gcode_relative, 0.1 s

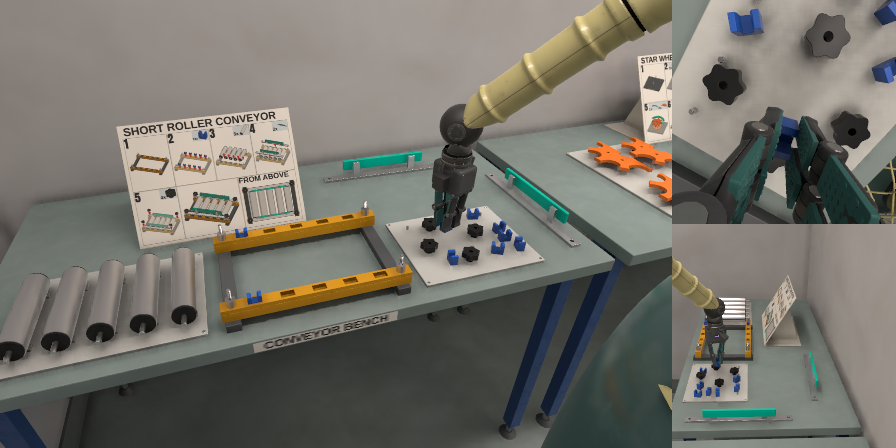R 725 -276 79, 1 0 -100, -99 -12 -1, 15. Base. Camera 67 340 659, 74 -37 -56, -45 -89 -2

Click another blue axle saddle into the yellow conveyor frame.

G91 G1 X13.7 Y24.8 Z5.2 A-0.2 B0.1 C-1.2 S0.0
